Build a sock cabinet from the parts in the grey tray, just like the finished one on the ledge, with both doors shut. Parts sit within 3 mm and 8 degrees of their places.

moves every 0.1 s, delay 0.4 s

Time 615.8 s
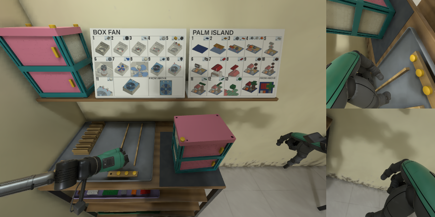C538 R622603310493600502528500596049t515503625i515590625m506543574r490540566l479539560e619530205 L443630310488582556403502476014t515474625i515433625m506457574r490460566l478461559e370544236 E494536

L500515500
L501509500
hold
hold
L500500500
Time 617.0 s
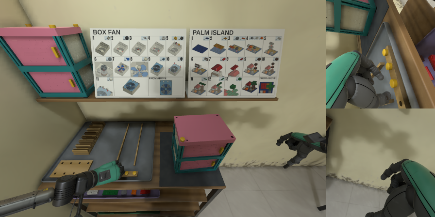C538 R622603310493600502528500596049t515503625i515590625m506543574r490540566l479539560e619530205 L441642308488582556403502476014t515474625i515433625m506457574r490460566l478461559e371551234 E494536

L500505500
L500505500
L500505500
L500505500
hold
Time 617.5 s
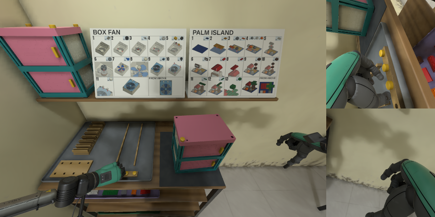C538 R622603310493600502528500596049t515503625i515590625m506543574r490540566l479539560e619530205 L441645308488582556403503476014t515474625i515433625m506457574r490460566l478461559e371553235 E494536

L500499500t501500500
L500499500t502500500
hold
hold
hold
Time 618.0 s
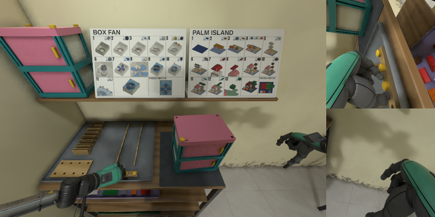C538 R622603310493600502528500596049t515503625i515590625m506543574r490540566l479539560e619530205 L441646308488582556403503476014t514473625i515433625m506457574r490460566l478461559e372554235 E494536

hold
L500501500t501496500i500503500
L499501500499500500500t500494500i500505500
Lt501494500
L500501500t501494500i500505500
Lt501495500i500505500
Lt501496500i500503500
Lt503495498i501504498m500500499
Lt503490497i502508497m500500497r500500497l501499498
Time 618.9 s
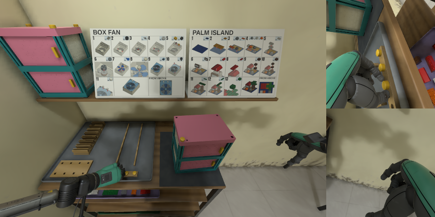C538 R622603310493600502528500596049t515503625i515590625m506543574r490540566l479539560e619530205 L441647308488582556403503476007t514469625i515437625m506457574r490460566l478461559e372554235 E494536

hold
Li501509498m500500497r500500497l501499497
Lm500500497r500500497
Lm500500497l500500498
Lm500500497r500500497l500500498
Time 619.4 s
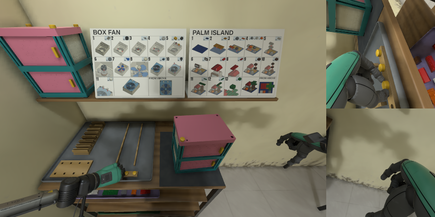C538 R622603310493600502528500596049t515503625i515590625m506543574r490540566l479539560e619530205 L441647308488582556403503476004t514467624i516439625m506456572r490459563l479460557e372554235 E494536

L500500500
L500499500m500500497r500499497l500499498
L500498500t502492498i501507498m500500497l500499498
L500497500t501495499i500504499
L500496500r500499500
L500496500m500500501r500500501l500500501
